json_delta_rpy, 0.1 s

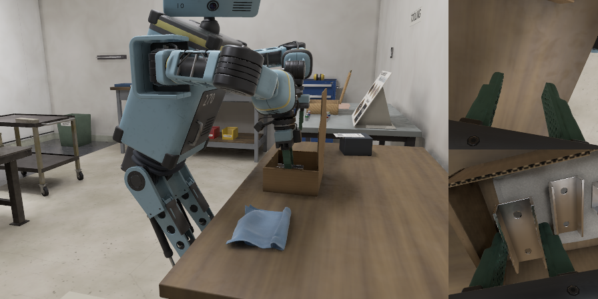R 404 -157 67, 14 0 -99, -1 100 -1, 35. L 375 133 142, 0 1 -100, -100 -1 0, 44. Base. Camera 550 -1239 378, -30 93 -23, 95 31 -1

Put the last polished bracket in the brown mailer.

{"right": {"position": {"x": -0.1, "y": 0.3, "z": -0.6}, "grip": 0.23}}
